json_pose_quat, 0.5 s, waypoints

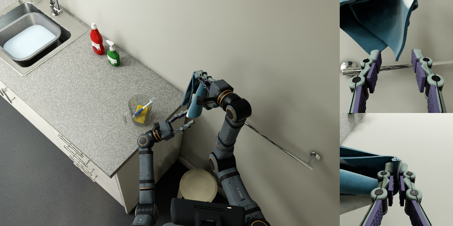R 610 -62 550, 87 38 -31, 35 -3 94, 4. L 602 -43 249, 24 -86 46, -96 -26 0, 44. Camera -105 162 1505, 50 -8 -86, -9 -100 5
{"right": {"position": [0.610, -0.062, 0.550], "rotation": [0.278, 0.498, 0.637, 0.519], "gripper": 0.004}, "left": {"position": [0.602, -0.043, 0.249], "rotation": [0.519, 0.413, -0.314, 0.679], "gripper": 0.044}}

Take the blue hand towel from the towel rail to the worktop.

{"right": {"position": [0.611, -0.062, 0.549], "rotation": [0.278, 0.498, 0.638, 0.518], "gripper": 0.000}, "left": {"position": [0.610, -0.064, 0.266], "rotation": [0.526, 0.399, -0.328, 0.676]}}
